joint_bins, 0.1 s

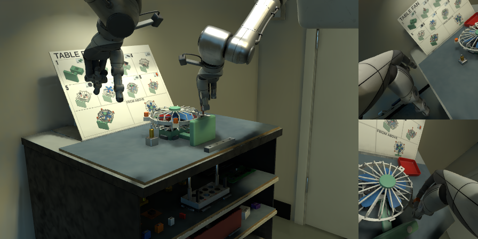R joints 77 34 -111 113 41 -87 149, 571 -99 89, 0 0 -100, 80 -61 0, 0, tips 18 38 122, 19 63 124, 7 47 69, -11 45 61. L joints 88 71 -129 135 12 -56 119, 526 249 192, 0 0 -100, -100 0 0, 73, tips 9 10 133, 17 -112 134, 7 -47 81, -11 -44 72. Torso joints 834. Camera -245 675 346, 75 -62 -25, -64 -77 -2

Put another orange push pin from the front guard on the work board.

131 132 129 137 128 125 127 0 128 128 128 128 128 128 128 129 128 128 128 128 128 128 128 128 128 128 128 180 128 128 128 128 128 128 128 128 128 128 128 128 128
